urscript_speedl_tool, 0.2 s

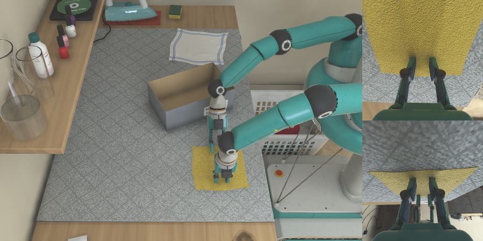R 144 1131 898, 3 86 -52, 100 0 5, 27. L 152 1134 763, -1 99 11, 100 0 6, 28. Camera 1151, 0 74 68, 100 -1 0

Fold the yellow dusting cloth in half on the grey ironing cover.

speedl(in_tool([0.005, 0.001, 0.007, -0.02, -0.01, 0.00]), a=5) # right
rq_move(210) # right
speedl(in_tool([0.001, -0.001, 0.002, 0.00, 0.00, 0.00]), a=5) # left
rq_move(207) # left
